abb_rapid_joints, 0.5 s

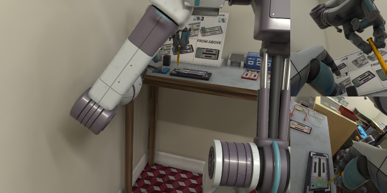R joints 114 -15 -101 63 -68 112 29, 587 260 945, -1 0 -100, -64 -76 0, 0, tips 21 47 153, 25 71 154, 9 55 81. L joints 10 34 4 111 21 11 26, 674 355 902, 88 -31 -36, -41 -10 -91, 12, tips 22 -35 154, 23 -82 155, 9 -54 92. Torso joints 461. Base. Camera -817 214 1254, 92 13 -37, 15 -99 3
T_ROB_R: MoveAbsJ [113.5,-14.8,-101.3,62.9,-68.2,112.4,29.5], vmax, fine, tool0;
T_ROB_R: g_MoveTo 0.0;
T_ROB_R: Set_thumb [21.1,46.9,153.0];
T_ROB_R: Set_index [24.6,70.5,154.3];
T_ROB_R: Set_middle [8.8,54.9,81.3];
T_ROB_L: MoveAbsJ [9.8,33.6,3.6,110.9,20.7,11.0,26.1], vmax, fine, tool0;
T_ROB_L: g_MoveTo 12.4;
T_ROB_L: Set_thumb [21.5,-35.0,153.5];
T_ROB_L: Set_index [23.5,-81.6,154.8];
T_ROB_L: Set_middle [8.7,-53.9,92.4];
Set_torso [461.0];
Set_base [0.0,0.0,0.0];

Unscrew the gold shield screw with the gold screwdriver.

T_ROB_R: MoveAbsJ [113.7,-15.4,-101.7,67.5,-78.0,114.9,13.9], vmax, fine, tool0;
T_ROB_R: Set_thumb [21.9,52.2,151.5];
T_ROB_R: Set_index [25.3,65.7,152.8];
T_ROB_R: Set_middle [8.7,54.9,81.2];
T_ROB_L: MoveAbsJ [9.7,33.6,3.4,110.6,20.6,11.2,26.1], vmax, fine, tool0;
T_ROB_L: g_MoveTo 12.8;
T_ROB_L: Set_thumb [21.7,-34.7,153.6];
T_ROB_L: Set_index [23.4,-81.8,154.8];
T_ROB_L: Set_middle [8.6,-54.2,92.8];
Set_torso [462.9];
Set_base [0.0,0.1,0.0];
